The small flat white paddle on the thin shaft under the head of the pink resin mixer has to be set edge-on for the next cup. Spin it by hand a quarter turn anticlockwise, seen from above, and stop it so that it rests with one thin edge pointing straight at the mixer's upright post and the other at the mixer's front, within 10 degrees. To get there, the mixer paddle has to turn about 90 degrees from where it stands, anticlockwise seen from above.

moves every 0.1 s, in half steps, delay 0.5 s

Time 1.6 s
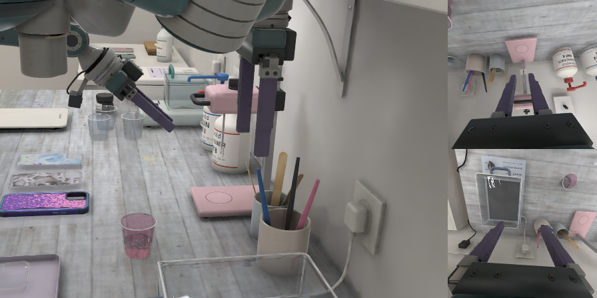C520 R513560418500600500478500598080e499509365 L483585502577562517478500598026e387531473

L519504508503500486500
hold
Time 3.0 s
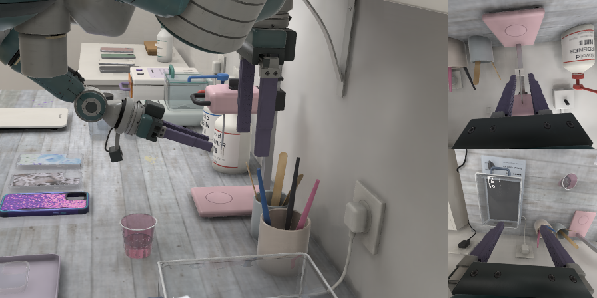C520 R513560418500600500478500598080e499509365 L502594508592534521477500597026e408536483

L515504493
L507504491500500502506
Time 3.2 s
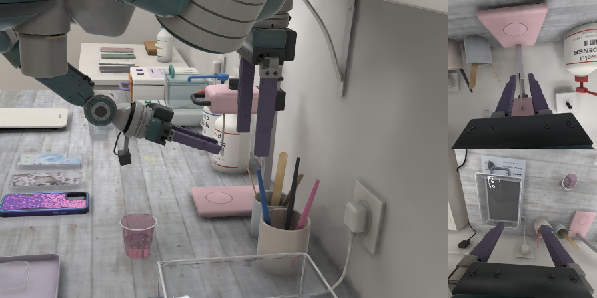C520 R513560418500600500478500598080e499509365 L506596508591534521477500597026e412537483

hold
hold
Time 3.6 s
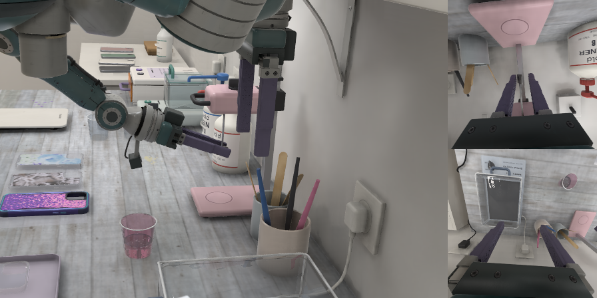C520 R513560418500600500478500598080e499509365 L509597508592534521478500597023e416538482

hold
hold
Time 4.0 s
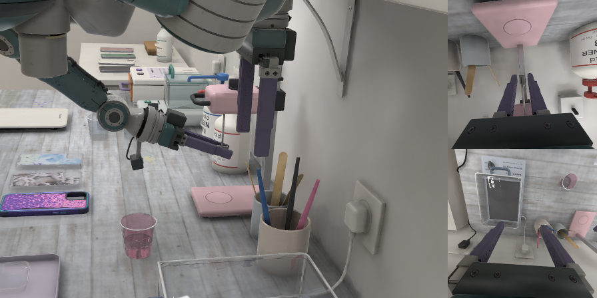C520 R513560418500600500478500598080e499509365 L509597508591535521478500597009e416538482

hold
L500500500500500500515
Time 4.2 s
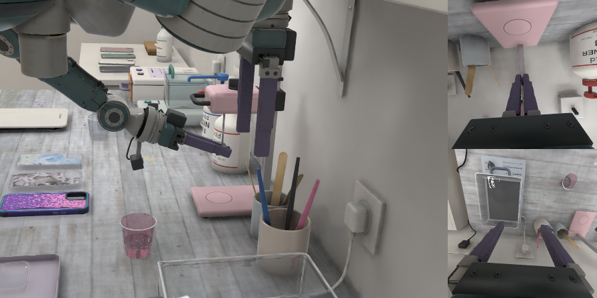C520 R513560418500600500478500598080e499509365 L509597507591535521478500597004e416538482

L500500500500500500508
hold
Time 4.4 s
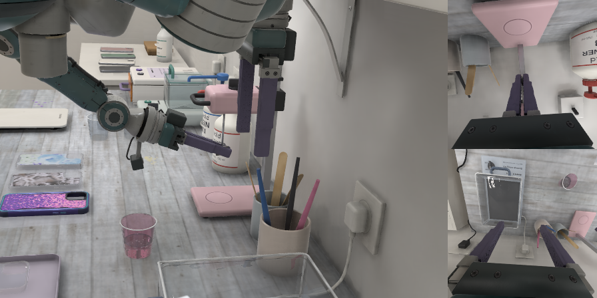C520 R513560418500600500478500598080e499509365 L509597507591535521478500597004e416538482

hold
L492498499500500500529
L473492494
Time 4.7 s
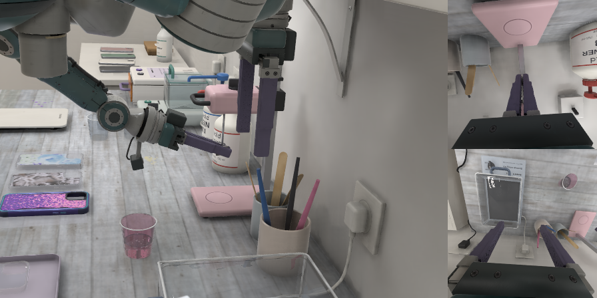C520 R513560418500600500478500598080e499509365 L509597507591535521478500597004e416538482

L449482488500498500540
L428474484500500500540
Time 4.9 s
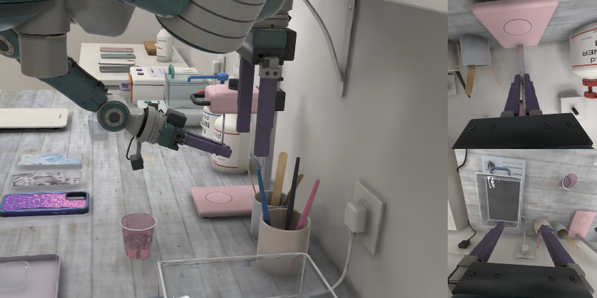C520 R513560418500600500478500598080e499509365 L509597507591535521478500597012e416538482

L420470482500500500540
L428472484500500498540
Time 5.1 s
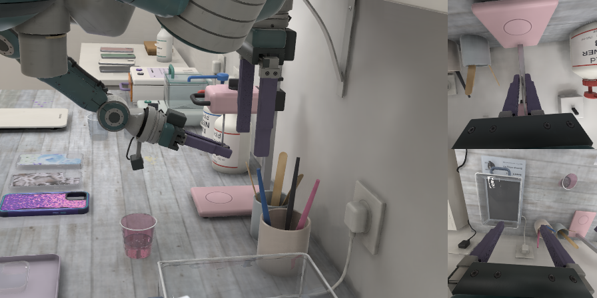C520 R513560418500600500478500598080e499509365 L508597507591535521478500597012e416538482

L449478486500500498537
L475488492
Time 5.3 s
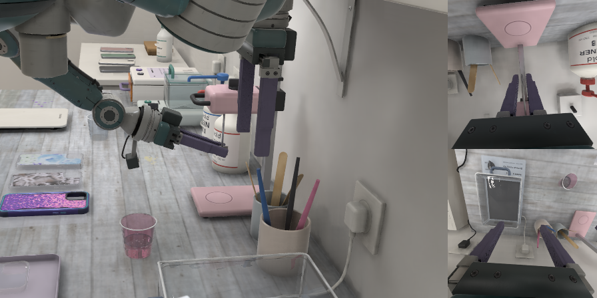C520 R513560418500600500478500598080e499509365 L504595506591535522477500597025e410537481

hold
hold
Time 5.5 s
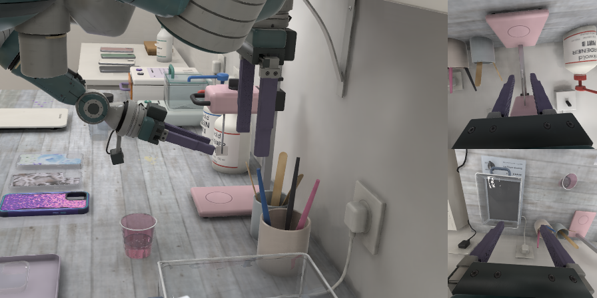C520 R513560418499600500478500598080e499509365 L494592504591535522477500597047e401535481

hold
hold
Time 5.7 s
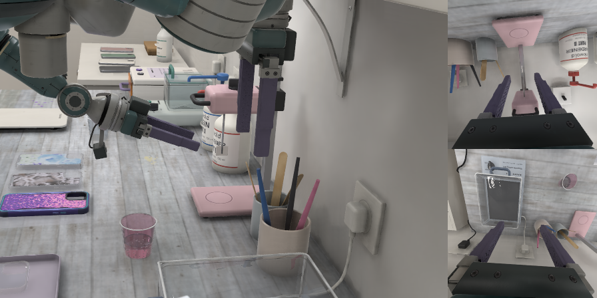C520 R513560418499600500478500598080e499509365 L489590503591535521477500597065e395532480

hold
hold
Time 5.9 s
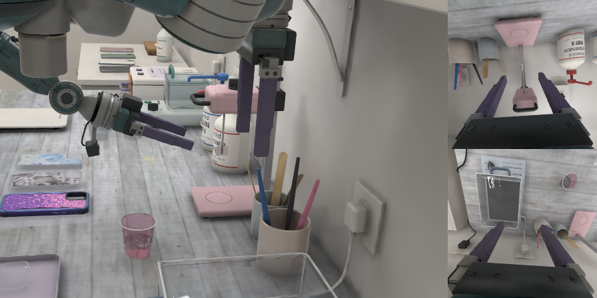C520 R513560418500600500478500598080e499509365 L489589503591535521477500597079e395532480

hold
hold
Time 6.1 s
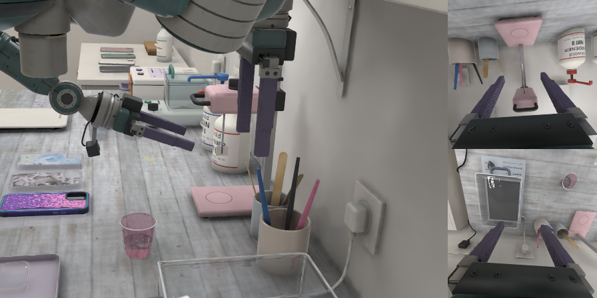C520 R513560418500600500478500598080e499509365 L489589503591535521477500597080e395532480

hold
hold
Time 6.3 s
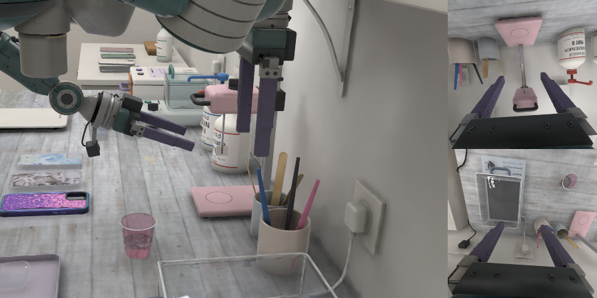C520 R513560418500600500478500598080e499509365 L489589503591535521477500597080e395532480

hold
hold
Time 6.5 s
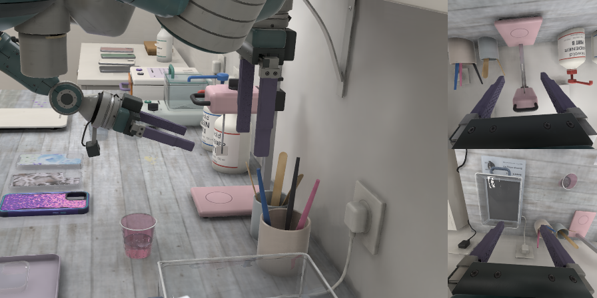C520 R513560418500600500478500598080e499509365 L489589503591535521477500597080e395532480

hold
hold
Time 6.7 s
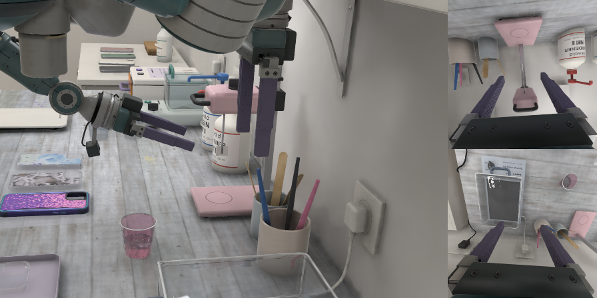C520 R513560418500600500478500598080e499509365 L489589503591535521477500597080e395532480

done
